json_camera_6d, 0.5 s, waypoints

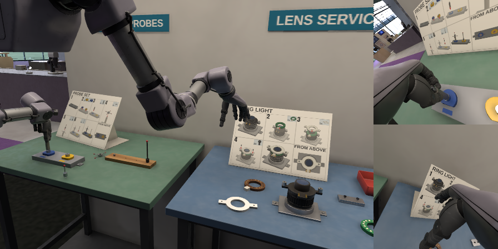R 184 -15 1072, -2 94 35, 71 -23 66, 96, tips 15 -12 123, 26 105 124, 5 106 125, -16 106 122, -40 102 103. L -670 68 1222, -2 96 27, 32 26 -91, 10, tips 15 -33 125, 21 -57 125, 5 -58 126, -12 -41 57, -27 -39 53. Base. Camera 1399, 2 -96 -28
{"right": {"position": [0.184, -0.015, 1.072], "rotation": [-0.701, -0.261, 0.664, 0.713, -0.229, 0.663], "gripper": 0.096, "thumb": [0.015, -0.012, 0.123], "index": [0.026, 0.105, 0.124], "middle": [0.005, 0.106, 0.125], "ring": [-0.016, 0.106, 0.122], "little": [-0.040, 0.102, 0.103]}, "left": {"position": [-0.670, 0.068, 1.222], "rotation": [0.946, -0.066, 0.318, 0.324, 0.264, -0.909], "gripper": 0.010, "thumb": [0.015, -0.033, 0.125], "index": [0.021, -0.057, 0.125], "middle": [0.005, -0.058, 0.126], "ring": [-0.012, -0.041, 0.057], "little": [-0.027, -0.039, 0.053]}, "base": [0.000, 0.000, 0.000]}

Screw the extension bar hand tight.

{"right": {"position": [0.183, -0.015, 1.072], "rotation": [-0.701, -0.261, 0.664, 0.713, -0.230, 0.662], "gripper": 0.096, "thumb": [0.015, -0.012, 0.123], "index": [0.026, 0.105, 0.124], "middle": [0.005, 0.106, 0.125], "ring": [-0.016, 0.106, 0.122], "little": [-0.040, 0.102, 0.103]}, "left": {"position": [-0.671, 0.068, 1.220], "rotation": [0.778, 0.191, -0.598, -0.627, 0.201, -0.752], "gripper": 0.000, "thumb": [0.016, -0.051, 0.119], "index": [0.020, -0.050, 0.123], "middle": [0.005, -0.049, 0.121], "ring": [-0.012, -0.042, 0.056], "little": [-0.027, -0.040, 0.051]}, "base": [0.000, 0.000, 0.000]}
